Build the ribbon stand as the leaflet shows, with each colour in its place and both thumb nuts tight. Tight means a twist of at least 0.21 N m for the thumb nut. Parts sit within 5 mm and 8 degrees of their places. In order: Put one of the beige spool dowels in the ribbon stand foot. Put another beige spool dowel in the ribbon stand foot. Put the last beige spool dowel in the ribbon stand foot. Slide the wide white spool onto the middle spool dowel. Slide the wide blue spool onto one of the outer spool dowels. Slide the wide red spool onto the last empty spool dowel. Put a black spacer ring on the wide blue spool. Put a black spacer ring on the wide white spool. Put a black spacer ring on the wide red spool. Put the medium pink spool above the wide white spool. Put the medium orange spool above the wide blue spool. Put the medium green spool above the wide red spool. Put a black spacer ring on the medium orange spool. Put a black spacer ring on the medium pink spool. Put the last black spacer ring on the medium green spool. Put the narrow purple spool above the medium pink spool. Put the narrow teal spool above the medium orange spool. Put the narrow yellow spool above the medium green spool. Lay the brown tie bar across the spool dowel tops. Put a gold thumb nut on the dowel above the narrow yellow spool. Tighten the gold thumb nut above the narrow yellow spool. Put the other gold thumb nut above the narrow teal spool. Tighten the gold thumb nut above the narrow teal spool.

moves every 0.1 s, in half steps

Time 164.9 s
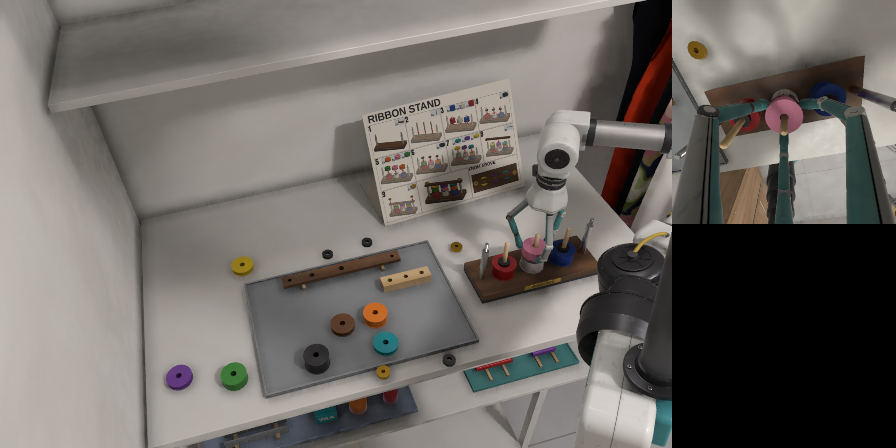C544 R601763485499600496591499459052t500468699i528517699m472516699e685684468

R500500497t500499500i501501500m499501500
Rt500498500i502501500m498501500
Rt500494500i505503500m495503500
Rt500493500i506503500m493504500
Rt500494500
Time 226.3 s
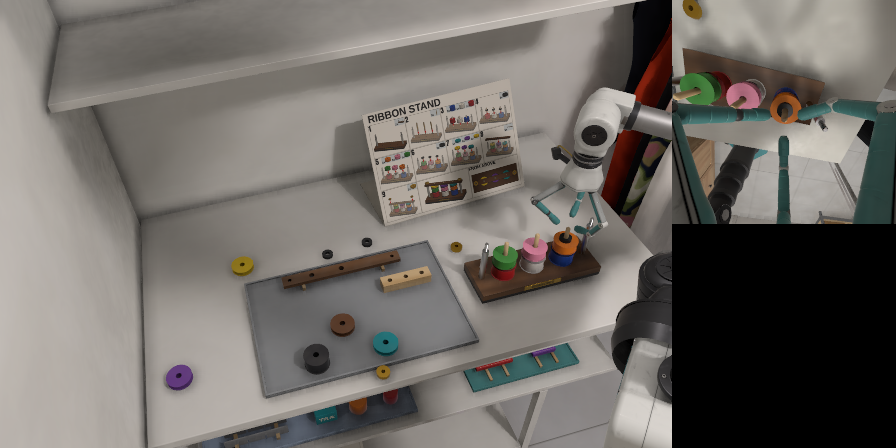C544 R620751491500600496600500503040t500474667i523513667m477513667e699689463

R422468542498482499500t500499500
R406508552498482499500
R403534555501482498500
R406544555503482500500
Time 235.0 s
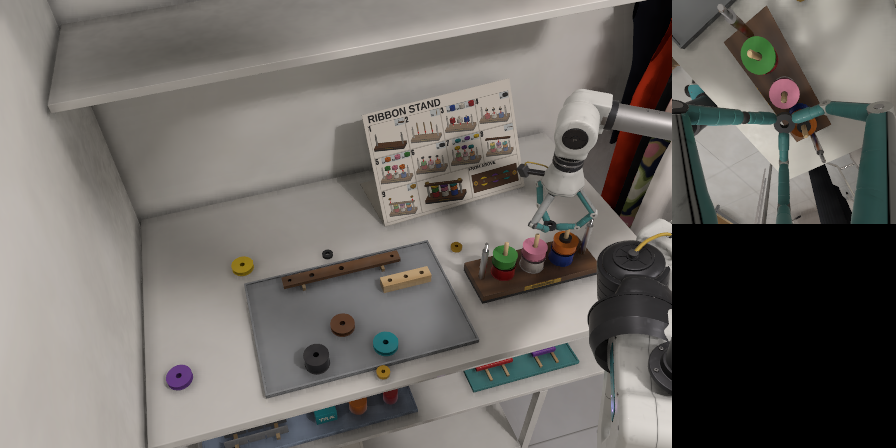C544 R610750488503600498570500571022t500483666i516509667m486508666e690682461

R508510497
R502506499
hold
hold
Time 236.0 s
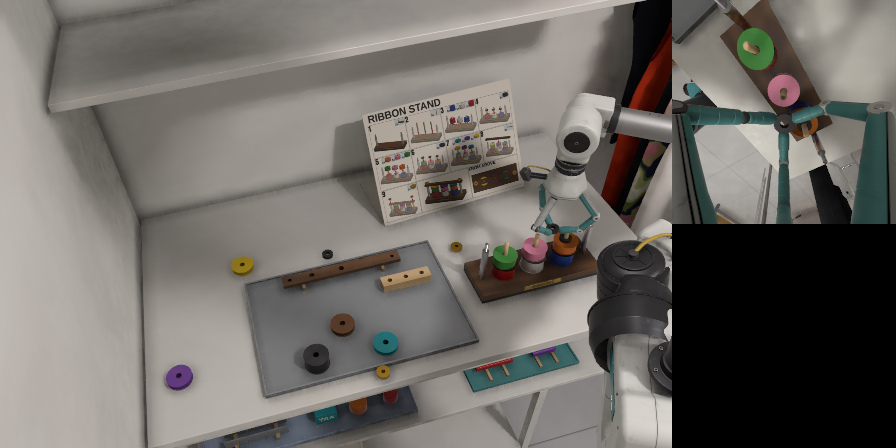C544 R611752488503600497570500571022t500483666i516509667m486508666e691682461

hold
hold
R499498498
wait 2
R484498502
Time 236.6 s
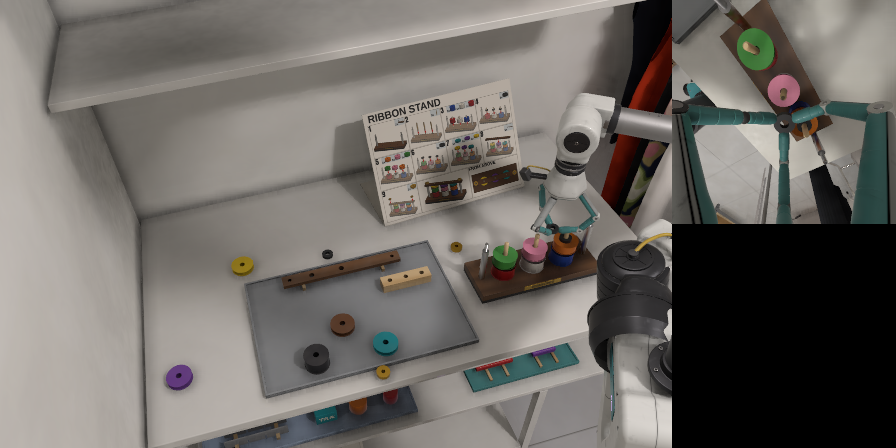C544 R611752488503600497570500571022t500483666i516509667m486508667e691682461

R472498506
R463500507
R465504506
R474510505
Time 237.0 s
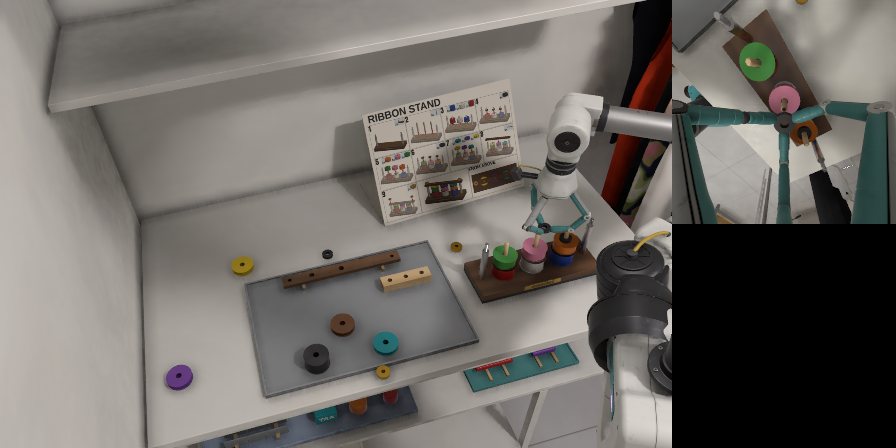C544 R606752489503600497570500571022t500483666i516509667m486508667e687681466

R482514503
R490518500
R496518498
R498518497e500512503
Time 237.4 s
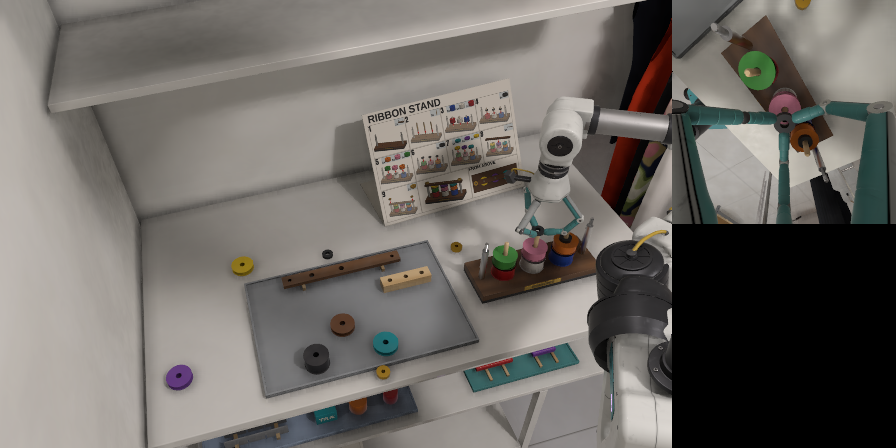C544 R604755490503600497570500571022t500483666i516509667m486508667e685681469

R500516497
R499512498
hold
hold
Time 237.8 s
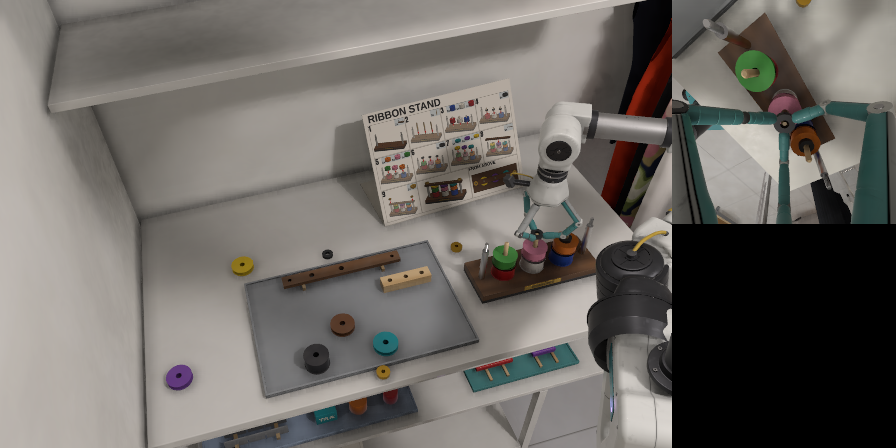C544 R604758490503600497570500571022t500483666i516509667m486509667e685682469

hold
R500514497
R500532497
R500544497
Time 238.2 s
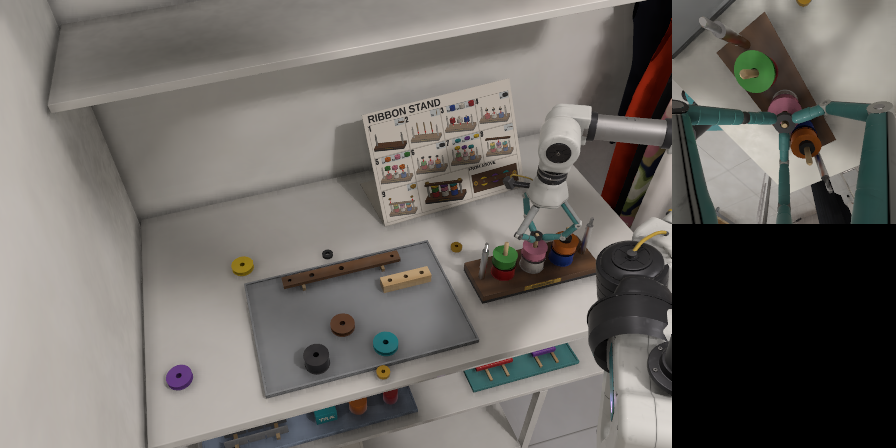C544 R604760490503600497570500571022t500483666i516509667m486509667e685683469

R500544497t500503499i494497497m505498498
R500530497t500501499i498499499m502499499
R499518496t500499500i501500500m499500500
Rt500498500i501500500m499501500
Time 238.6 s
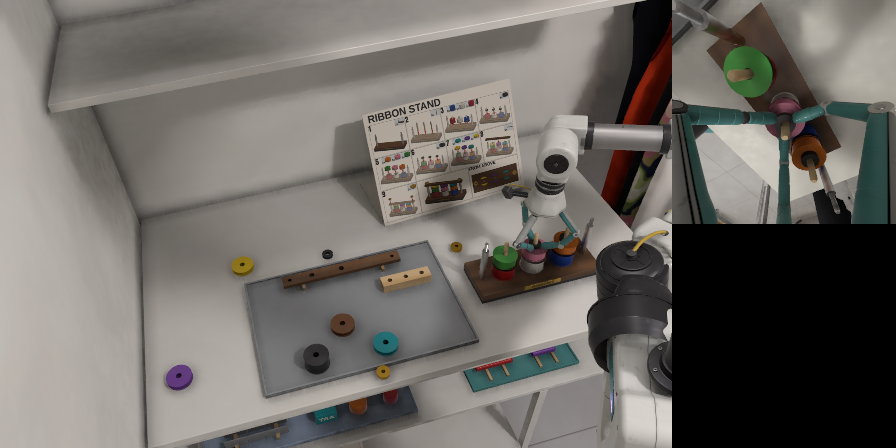C544 R604766490503600497571500571023t500483666i516510667m485509667e685683469

Rt500498500i502500500m499501500
R499498498t500497500i502501500m498501500
Rt500494500i505503500m494503500
Rt500494501i506503500m492504500
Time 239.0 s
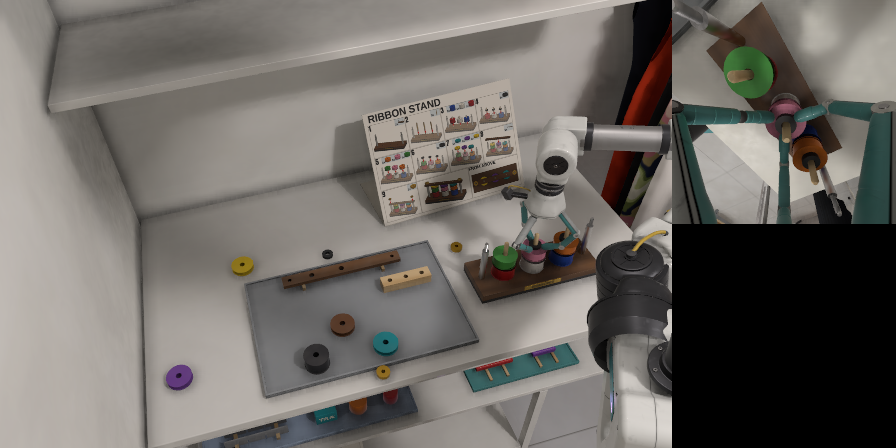C544 R604766490503600497570500571031t500478666i519511667m482511667e685683469

Ri505502501m493504501
R500496497t500497502i502501501m496502501
R500494497t500497502
R500474497m499500501
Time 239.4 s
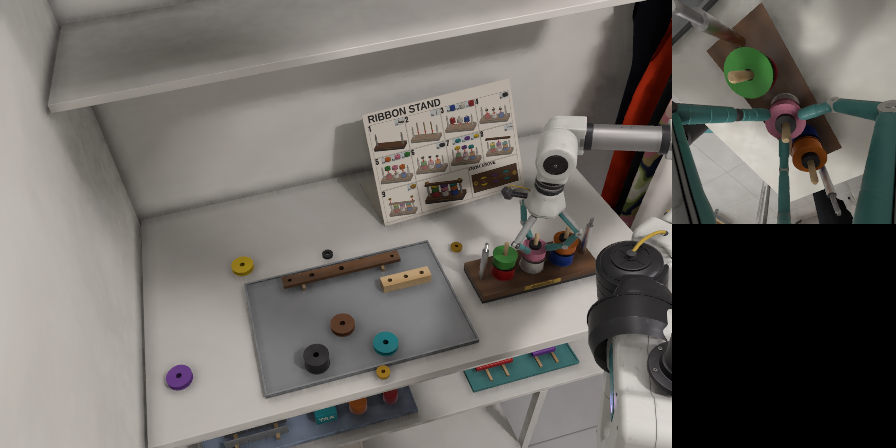C544 R604766490503600497570500571043t500473668i524514667m475514667e685683469

R502442499t500500501i499500500m501499500e504500495
R497406500t500501500m502499500e498496501
R484380502500498500500e489494515
R458394506
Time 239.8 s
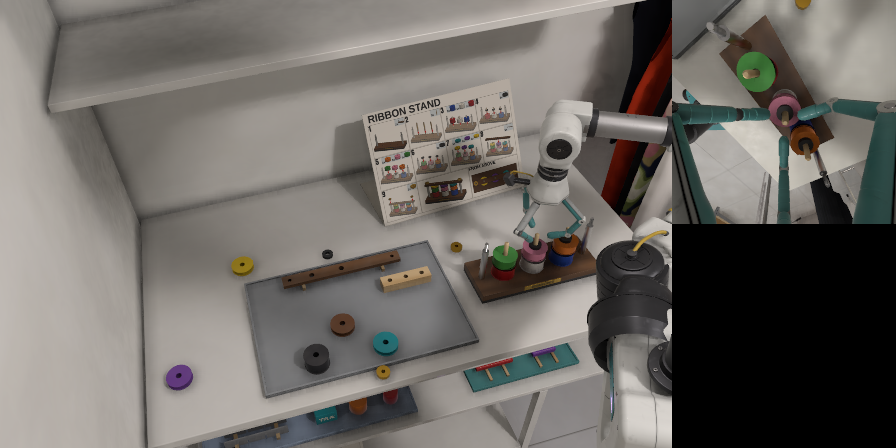C544 R603754490503600498570500571041t500473668i523514667m476514668e685682469

R418434513
R385484520
R366520524500498500500
R363538523e375534604
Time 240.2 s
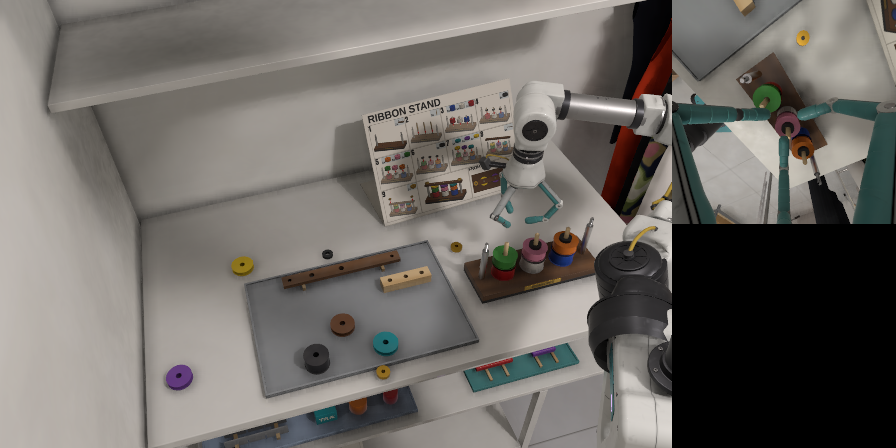C544 R587747493503600497570500572041t500473668i523514667m477513668e670682484

R365544522
R365544522501498502500
R364546521
R364546521t500499500i501500500
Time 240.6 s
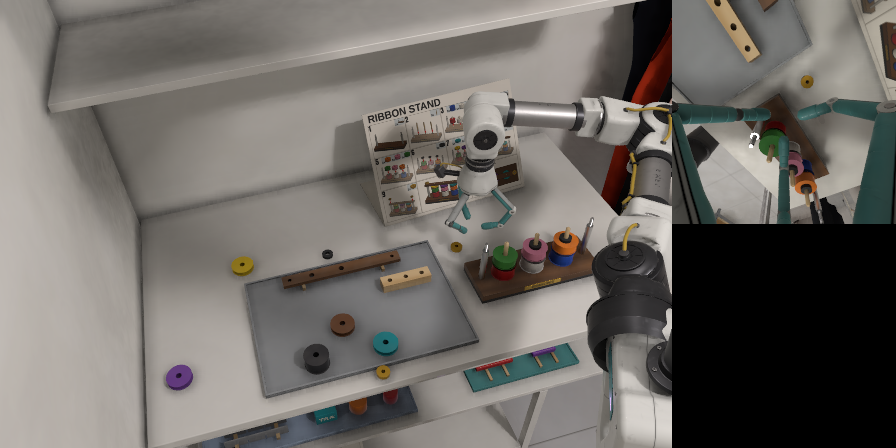C544 R568754497504600497569500572041t500473668i523514667m477513668e648690499

R364544521501498502500
R365544522
R366544524503498500500
R366546524
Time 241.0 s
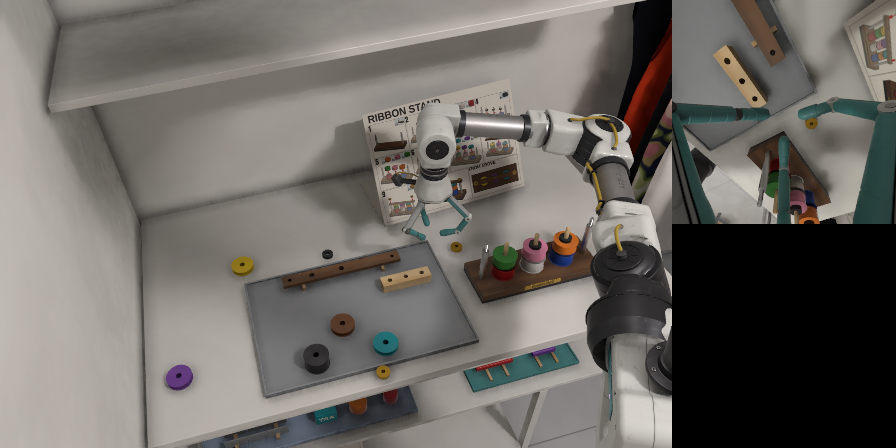C544 R542763502504600497568500573042t500473668i524514667m477513668e625700506

R365544522503498500500e369550507
R365544522
R365544522502498503500
R368546523502498503500
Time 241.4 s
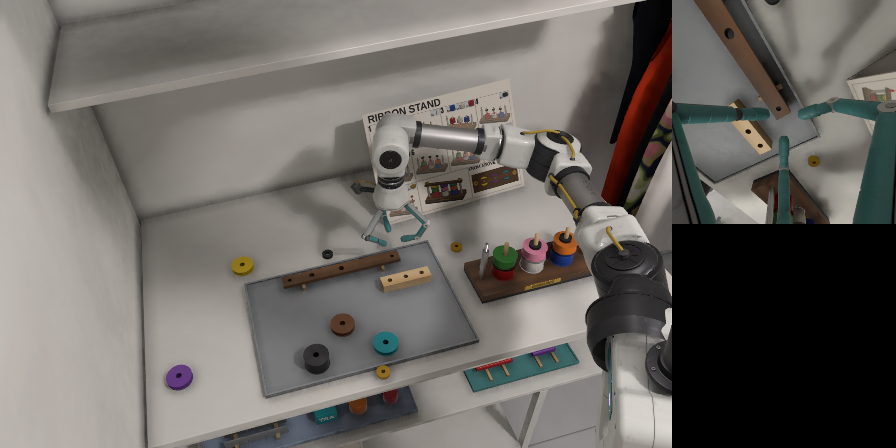C544 R520771506504600497568500574042t500473668i524514667m477513668e602708506

R368544523
R369542524
R370540526503498500500
R381536523
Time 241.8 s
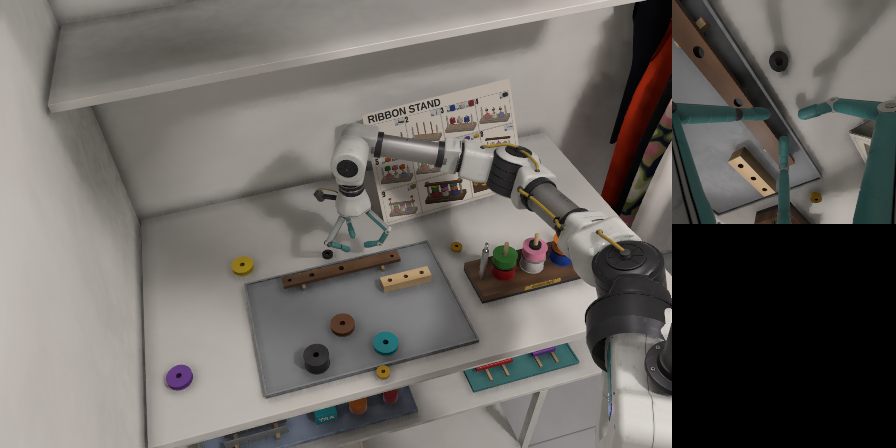C544 R497778510504600496567500574042t500473668i524514667m477513668e580713501

R400532519
R428524513
R457514509
R476506505502500503500
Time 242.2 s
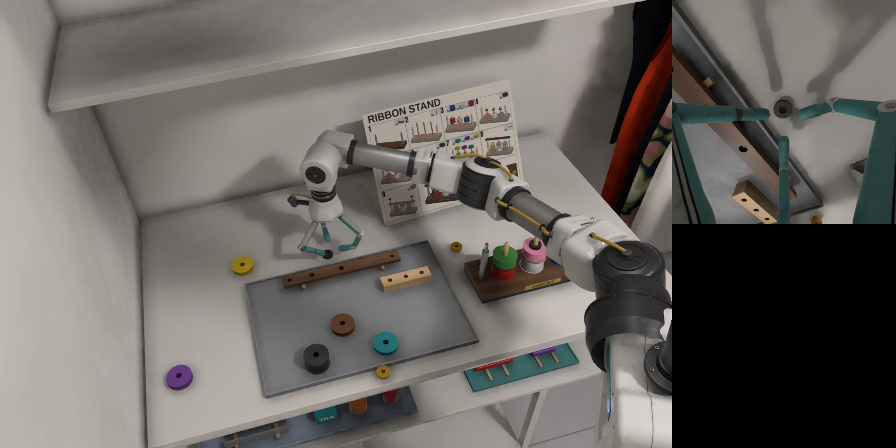C544 R483784513505600497567499575042t500472668i524514667m477513668e565714495

R488502501
R494500499
hold
hold
hold
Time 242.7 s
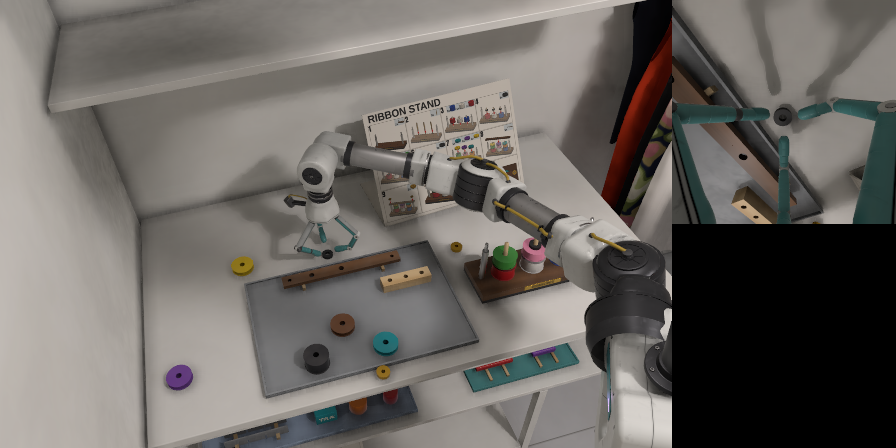C544 R481784513504600498567499575042t500473668i524514667m477513668e564714494

hold
hold
R503496498
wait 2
R504516495
R504532492
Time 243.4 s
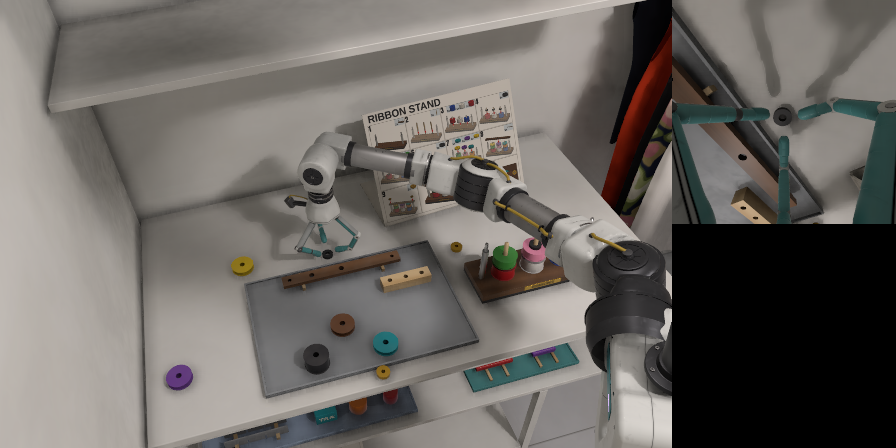C544 R482786513504600498567499575042t500472668i524514667m477513668e564714494

R504534492
R502522493
R502508496
hold
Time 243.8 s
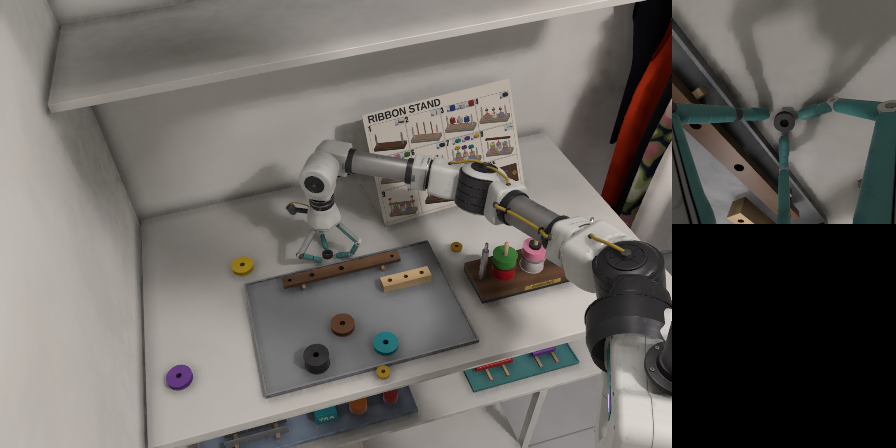C544 R482790513503600498567500575042t500473668i524514667m477513668e565717494

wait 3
R502498499t500505500i496498500m504497500
R500500500
Rt500505500i496498500m504498500
Rt500505500i496497500m505498500
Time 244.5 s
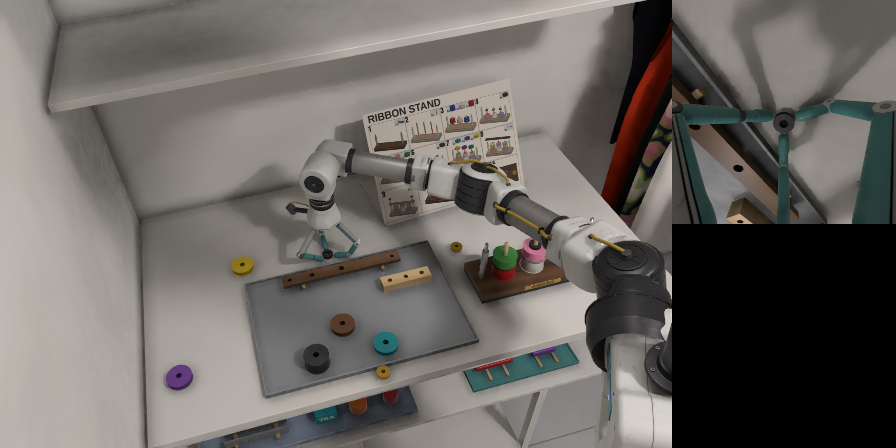C544 R482790513503600497567500575032t500478667i520512667m481511668e564717494

Rt500505500i496497500m505498500
Rt500505500i496498500m504497500
Rt500500501i499500500m500499500
R502498499t500502499i497498498m503498498
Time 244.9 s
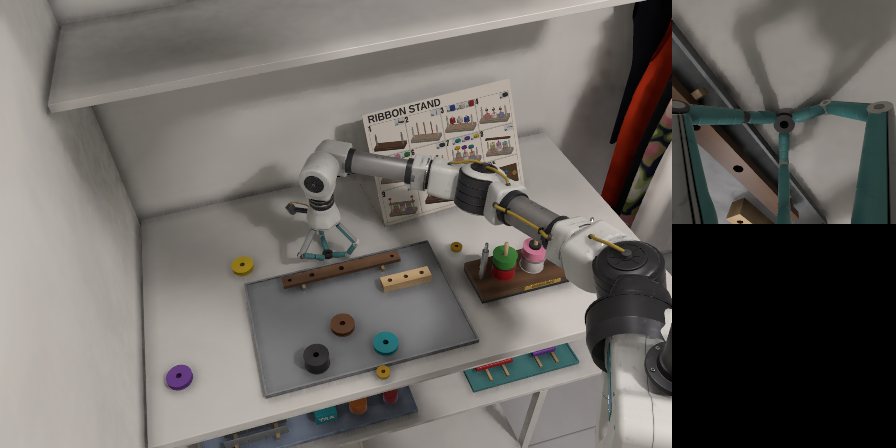C544 R482790513503600497567500575024t500482667i517510668m484509668e564717494

R502492499t500504497i494496496m506497496
R505482496t500506496i493495496m508496495
R523460491i493496497
R547442486t500505498
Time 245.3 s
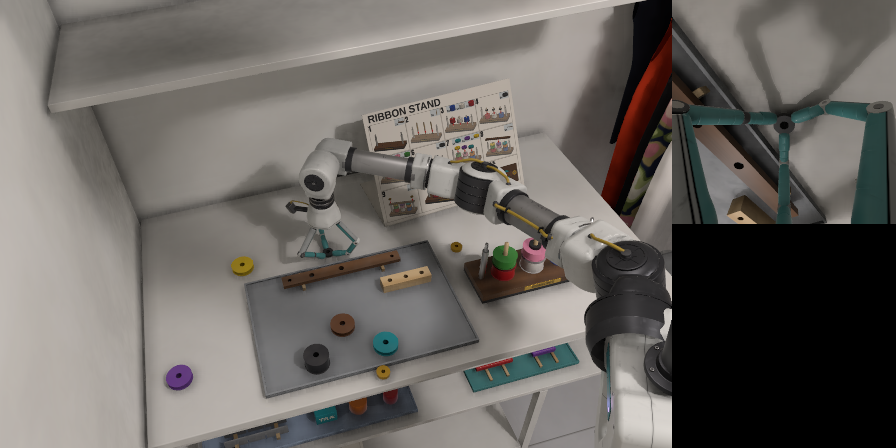C544 R482788513504600498567499575022t500483666i516509666m485509667e565716494

R581432478
R606432472
R624436466t500504498
R630440461
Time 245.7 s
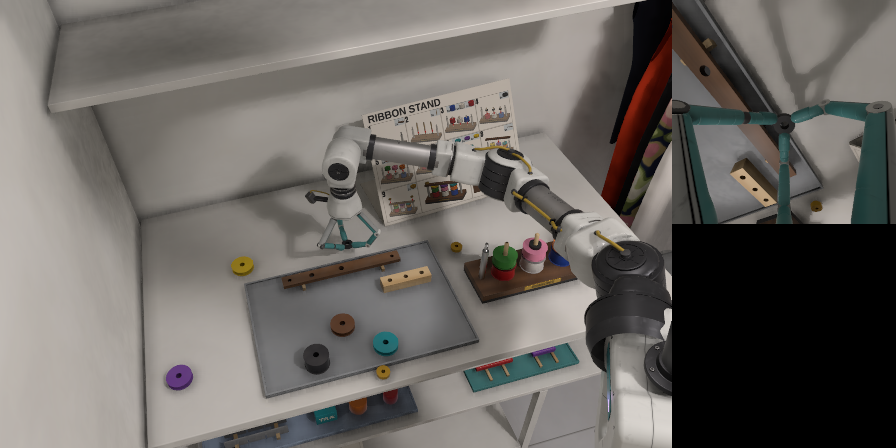C544 R495779510503600498567499575022t500484666i516508667m485509667e581713502

R632442460
R632444460
R633442462
R635442461
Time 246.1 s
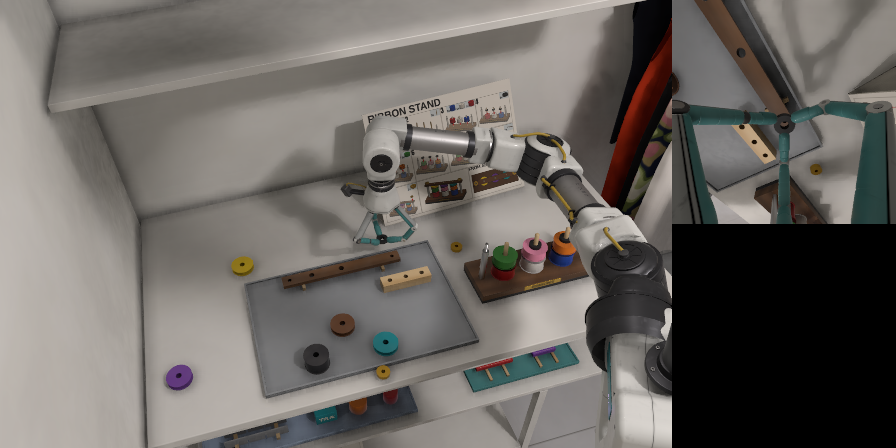C544 R519769504503600499567499575022t500483666i516508667m485509667e602708506

R636442462i493498497m507495497
R635442461
R635444461
R634444459
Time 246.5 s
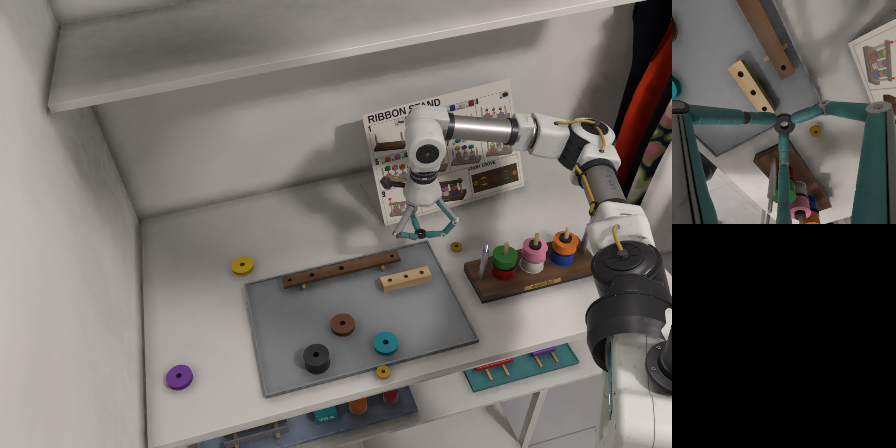C544 R541760498503600499567499575022t500484666i515509667m484509667e623700506

R634446459
R635450461e634442456
R636456459e640448444
R639464460
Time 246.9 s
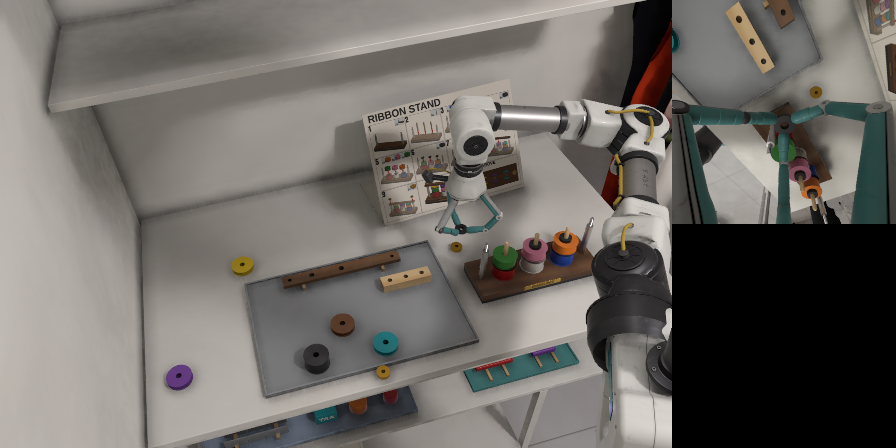C544 R563752492503600499567499575022t500484666i515509667m484509667e646690500

R639474460
R635486461
R618498465m508496496
R593510471
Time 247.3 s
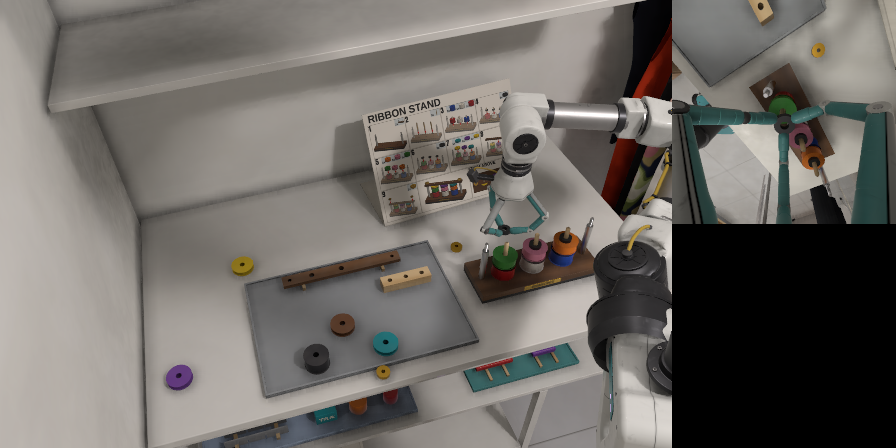C544 R585749486503600498567499575022t500484666i515509667m484509667e669683485

R559514482e561494445
R532514489
R512510496
hold
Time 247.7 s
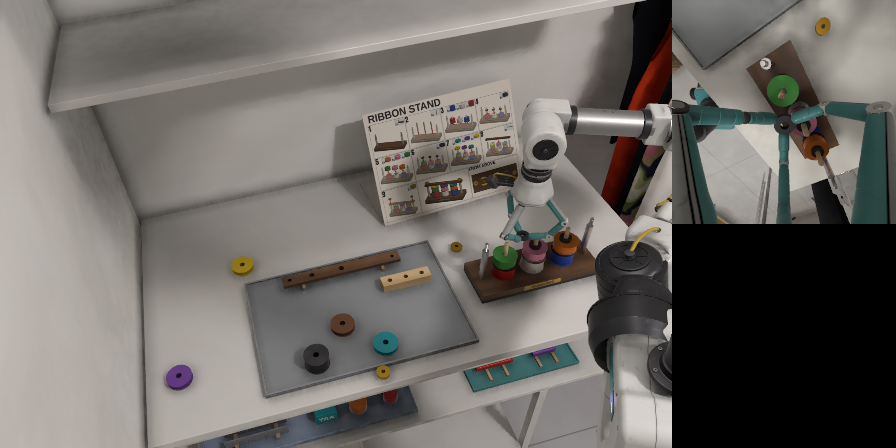C544 R593751484503600498567500575022t500484666i515509667m484509667e676682478

R502502499
hold
hold
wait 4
R499498498
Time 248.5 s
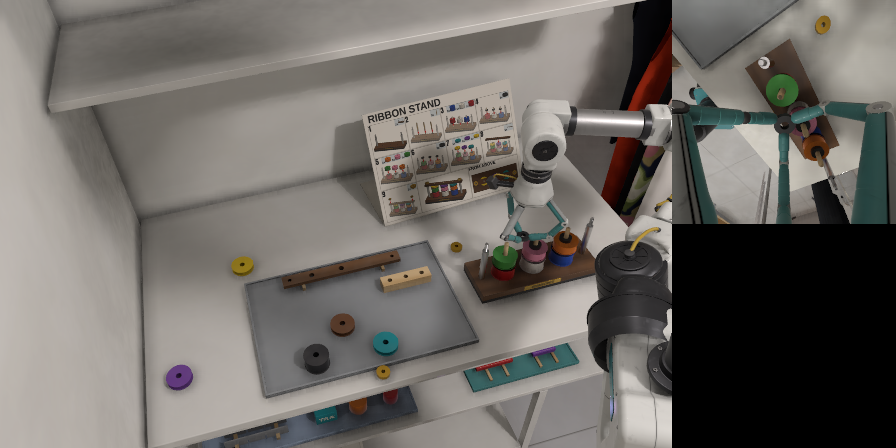C544 R593752484503600498567500575022t500484666i515509667m484509667e676682478

hold
Rt500503499m509496495
hold
hold
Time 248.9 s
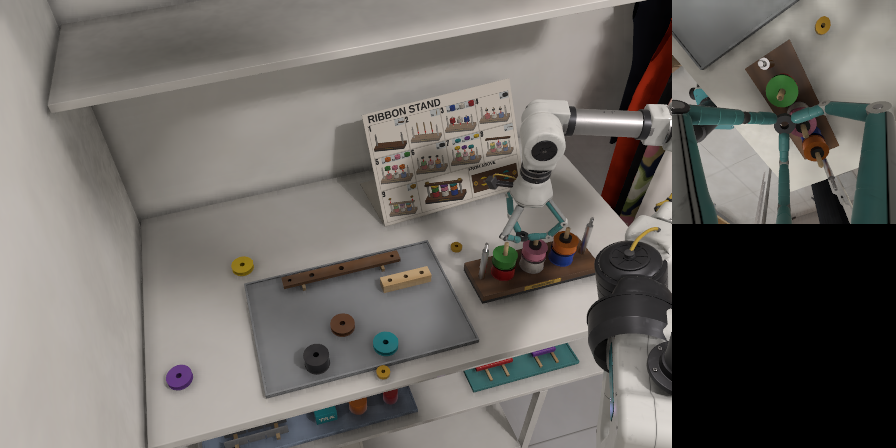C544 R593752484503600498567500575022t500483666i516509667m485509667e676682479

R486496498
R470498500
R461500501
R461504501
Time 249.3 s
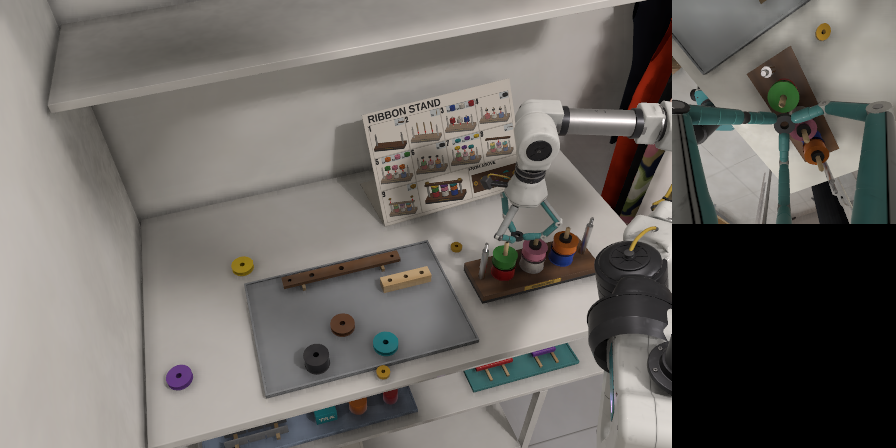C544 R589752485504600498567499575022t500483666i516508667m485509667e673682482

R471508501
R480512500
R489516498501500502500
R496518498
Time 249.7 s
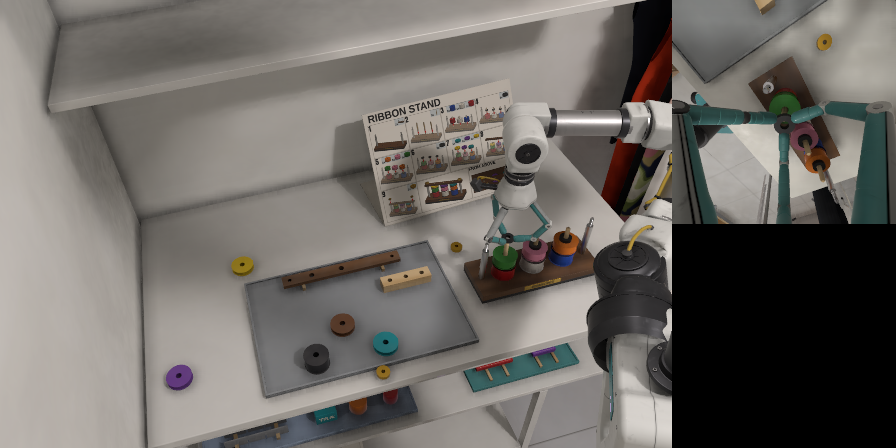C544 R585754485504600497567500575022t500483666i516508667m485509667e669683486

R500518497
R502514496
R502508496
hold
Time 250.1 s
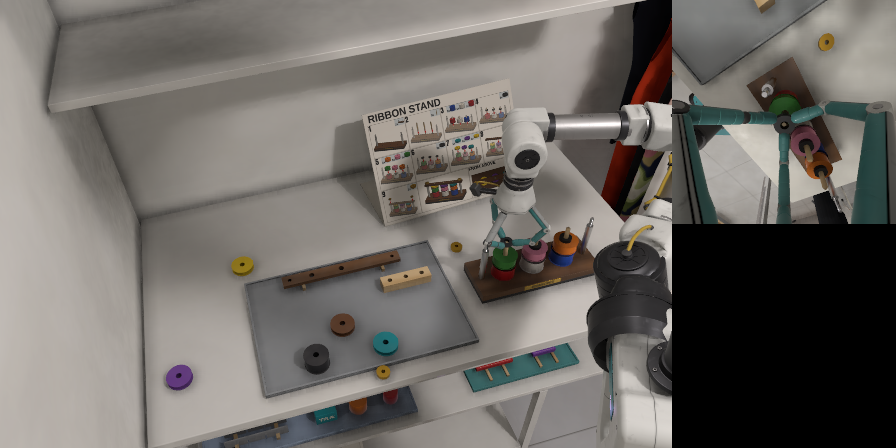C544 R585757485503600498567499575022t500483666i516508667m485509667e669683485

hold
hold
R500516500
R501532502
R501542502e500506500
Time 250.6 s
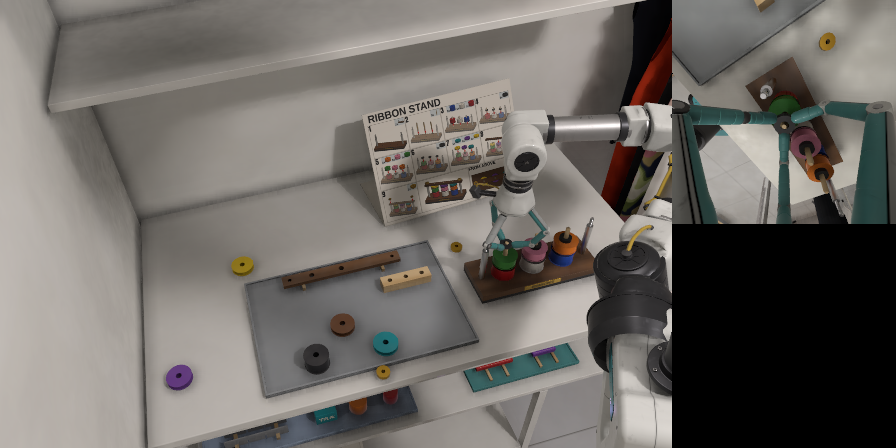C544 R585760485503600498567500575022t500483666i516509667m485509667e669682485

R500542500t500503499i494499497m506497497
R500530497t500501500i498500499m502499499
R500518497t500499500i501500500m499500500
Rt500498500i501500500m499500500
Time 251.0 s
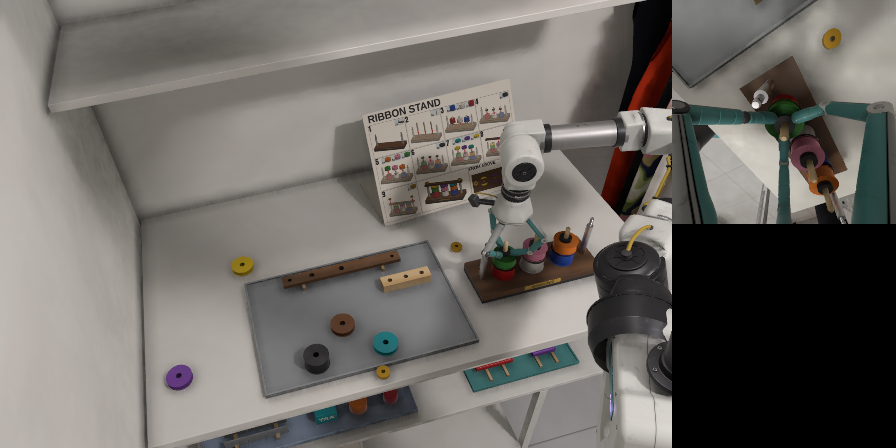C544 R585766486503600498567500575024t500483667i516509667m484510667e668683486

Rt500498500i502501500m499501500
Rt500497500i502501500m499501500
Rt500495500i505503500m496503500
Rt500494500i505503500m495503500
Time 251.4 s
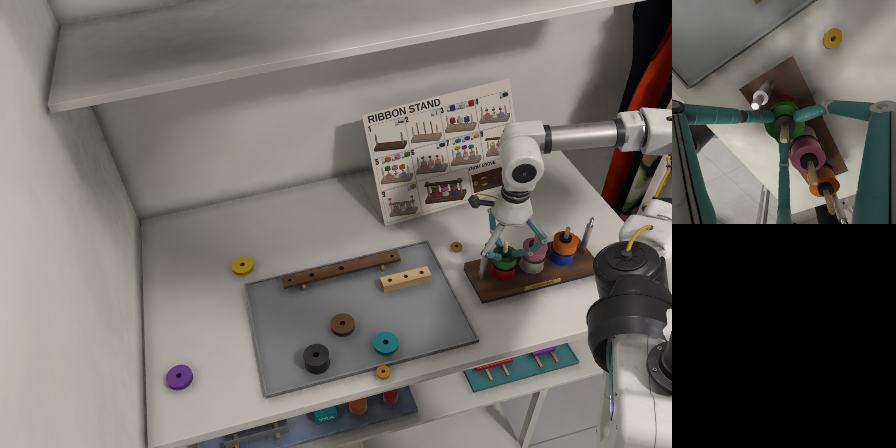C544 R585766486503600498567500575031t500478667i519511667m481511667e668683486

hold
hold
R500494497
R500490497t500499500
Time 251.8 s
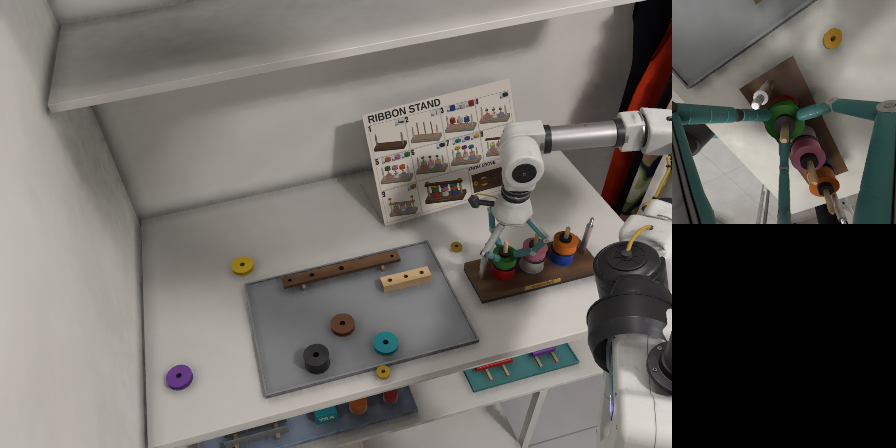C544 R585766486503600498567500575039t500474667i523513667m477513667e668683486

R500472497t500499501i500500501
R500450497
R500426497
R500408497e500502500
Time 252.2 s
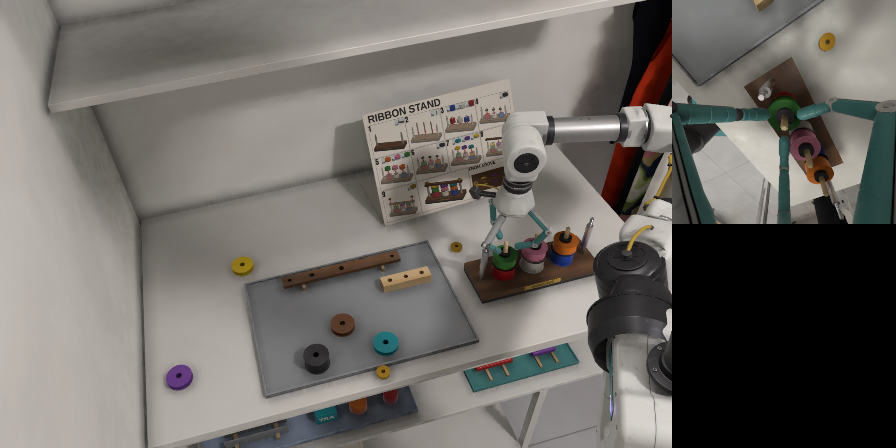C544 R585760486503600498567500575040t500473668i523513668m477513667e669683485

R500404497e497504502
R502410496e494504505
R502436496
R500464497
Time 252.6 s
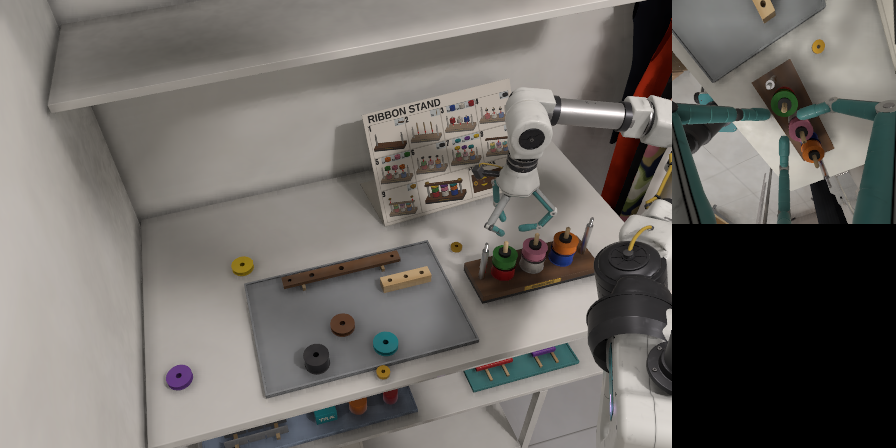C544 R585745486503600498567500575040t500473668i523513668m477513667e668683486

hold
hold
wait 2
Rt500494507i505503507m495502507
Rt500475522i521512522m479512523
